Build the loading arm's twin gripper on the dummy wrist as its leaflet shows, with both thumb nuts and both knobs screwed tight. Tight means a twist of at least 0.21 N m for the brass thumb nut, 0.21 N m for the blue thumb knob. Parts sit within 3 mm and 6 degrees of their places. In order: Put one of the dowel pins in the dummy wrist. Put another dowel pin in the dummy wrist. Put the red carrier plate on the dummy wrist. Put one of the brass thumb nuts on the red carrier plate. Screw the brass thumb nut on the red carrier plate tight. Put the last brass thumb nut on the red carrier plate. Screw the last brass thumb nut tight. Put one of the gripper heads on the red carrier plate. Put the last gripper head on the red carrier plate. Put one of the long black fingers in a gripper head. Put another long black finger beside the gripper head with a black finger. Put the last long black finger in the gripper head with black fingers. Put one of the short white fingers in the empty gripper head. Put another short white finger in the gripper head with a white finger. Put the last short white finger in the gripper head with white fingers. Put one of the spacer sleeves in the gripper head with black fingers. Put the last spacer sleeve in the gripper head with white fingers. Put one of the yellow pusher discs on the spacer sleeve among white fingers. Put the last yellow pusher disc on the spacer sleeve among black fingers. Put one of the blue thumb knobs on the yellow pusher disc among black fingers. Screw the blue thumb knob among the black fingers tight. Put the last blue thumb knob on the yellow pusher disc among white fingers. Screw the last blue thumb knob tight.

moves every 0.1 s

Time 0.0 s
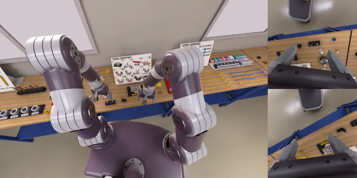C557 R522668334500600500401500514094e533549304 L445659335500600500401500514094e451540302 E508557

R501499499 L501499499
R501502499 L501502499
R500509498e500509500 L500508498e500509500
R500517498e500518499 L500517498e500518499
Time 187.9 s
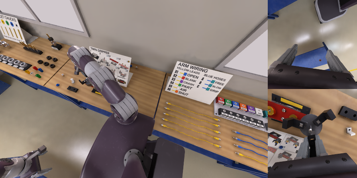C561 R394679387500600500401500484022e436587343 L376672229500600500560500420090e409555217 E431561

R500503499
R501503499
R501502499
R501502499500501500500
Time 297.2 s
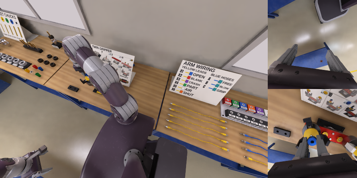C561 R403663375500600500599500515026e443566335 L376673229500600500560500420090e409556217 E431561

hold
hold
R500500499
R500502499
R499504498
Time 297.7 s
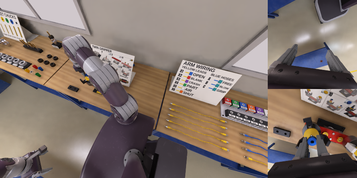C561 R402664375500600500599500515026e443567335 L376673229500600500560500420090e409556217 E431561

R498504498
R499504498
R500503499
R501503499
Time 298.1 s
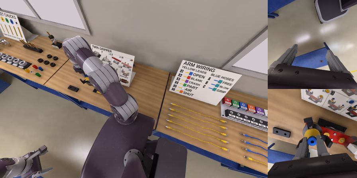C561 R402666375500600500599500515026e442568335 L376673229500600500560500420090e409556217 E431561

R501503499
R501503498
R501503499
R501503499
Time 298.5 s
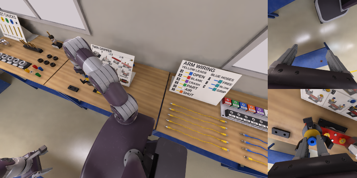C561 R402667375500600500599500515026e442569335 L376673229500600500560500420090e409556217 E431561

R501502499
R501501499
R501501499
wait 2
R501501499501517500500
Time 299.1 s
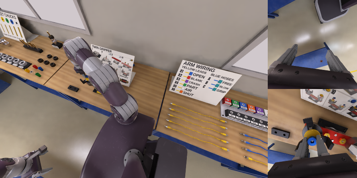C561 R402668375500600500599500515026e442569336 L375673229500600500560500420090e409556217 E431561

R501500499501535500500
R501500499500547500500
R501500499500553500500
R501500499500557501500
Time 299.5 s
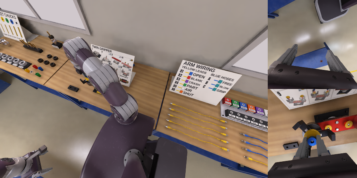C561 R402668375500600501588500453026e442569335 L376673229500600500560500420090e409556217 E431561

R501500499500557501500
R500500499500557501500
R500500499500558500500
R500500499500558501500
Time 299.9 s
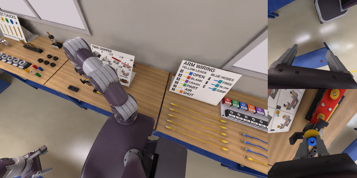C561 R401668375500600500522500402026e441570336 L375673229500600500560500420090e409556217 E431561

R500500499500558501500
R501500499500558500500
R501500499500558500500
R501500499500558501500
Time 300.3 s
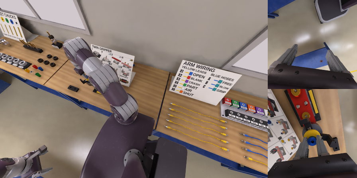C561 R401668375500600500439500420026e442570336 L375673229500600500560500420090e409556217 E431561

R500500499500557501500
R500500499500557500500
R500500499500557501500
R500500499500557501500
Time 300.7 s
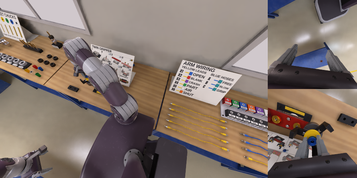C561 R401668375500600500400500494026e441570336 L375673229500600500560500420090e409556217 E431561

R500500499500557501500
R500500499500557501500
R500500499500557501500
R500500499500557501500
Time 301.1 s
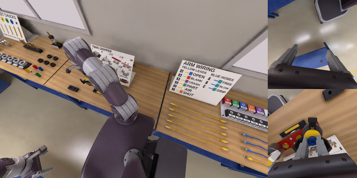C561 R402668375500600500430500572026e441570336 L375673229500600500560500420090e409556217 E431561

R500500499500558501500
R500500499500558501500
R501500499501556501500
R501500499501550501500
